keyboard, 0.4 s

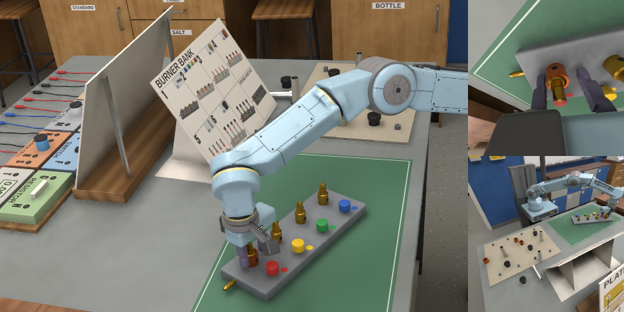R -68 817 958, 0 100 0, 67 0 74, 44. Base. Camera 860, -6 52 85, 99 11 0

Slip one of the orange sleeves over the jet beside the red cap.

> a2 r10 s1
